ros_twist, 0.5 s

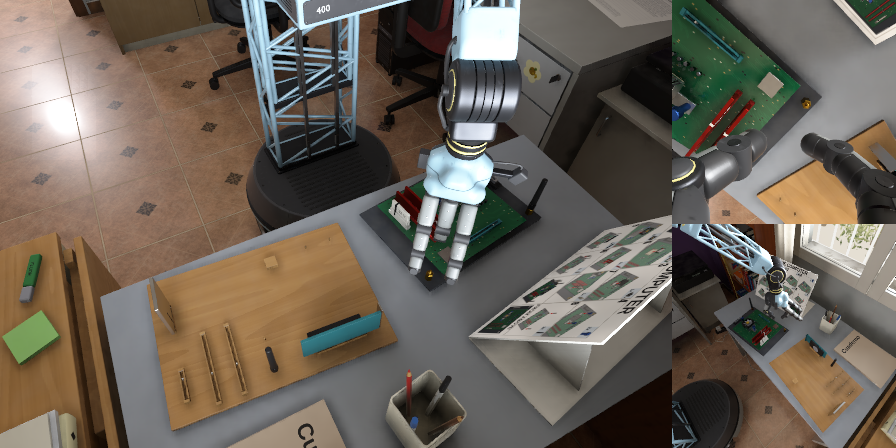R 778 -109 900, 0 0 -100, 72 -70 0, 30, tips 0 -28 175, 30 125 157, 0 26 178, -30 123 158. Camera 1146 -508 1552, -55 27 -79, 45 89 -1

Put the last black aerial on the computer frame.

twist: {linear: {x: 0.020, y: -0.180, z: 0.000}, angular: {x: 0.00, y: 0.01, z: 0.72}}
gripper: {position: 0.030}
thumb: {thumb_x: 0.000, thumb_y: 0.000, thumb_z: 0.000}
index: {index_x: 0.000, index_y: 0.000, index_z: 0.000}
middle: {middle_x: 0.000, middle_y: 0.000, middle_z: 0.000}
ring: {ring_x: 0.000, ring_y: 0.000, ring_z: 0.000}
